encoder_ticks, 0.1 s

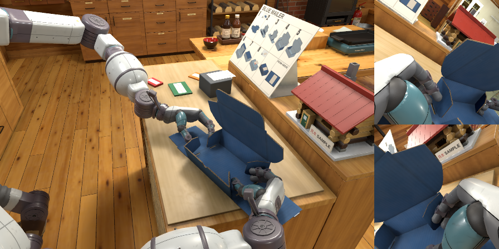R joints 63 33 -12 67 102 -68 1, 841 -275 817, -16 91 -38, 98 18 0, 41, tips 21 27 153, 30 89 154, 6 88 153. L joints 103 39 -105 105 159 35 -1, 780 -68 823, 25 -89 -37, -96 -27 0, 52, tips 21 -13 154, 30 -83 154, 6 -88 154. Torso joints 385. Base. Camera 538 -760 1388, 21 79 -57, 96 -26 -1
2761,2420,1916,2816,3211,1279,2061,41,21,27,153,30,89,154,6,88,153,3224,2488,848,3243,3857,2448,2031,52,21,-13,154,30,-83,154,6,-88,154,385,0,0,2048

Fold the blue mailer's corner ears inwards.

2761,2419,1913,2813,3210,1277,2062,43,21,27,153,30,90,154,6,90,154,3225,2479,848,3237,3863,2453,2028,47,22,-19,153,30,-86,154,6,-89,154,384,0,0,2048
